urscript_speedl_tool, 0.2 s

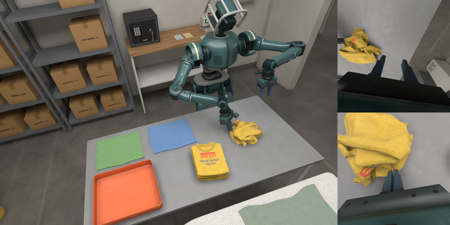R 322 983 870, 29 93 -22, -62 1 -78, 4. L 559 828 1006, 5 99 -16, 96 0 29, 45. Base. Camera 1818, -6 68 73, 100 9 0

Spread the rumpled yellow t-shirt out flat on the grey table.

speedl(in_tool([-0.057, 0.023, -0.043, -0.08, -0.13, 0.24]), a=5) # right
rq_move(241) # right
speedl(in_tool([0.000, 0.000, 0.000, 0.00, 0.00, 0.00]), a=5) # left
rq_move(151) # left
set_base([0.000, 0.000, 0.00])
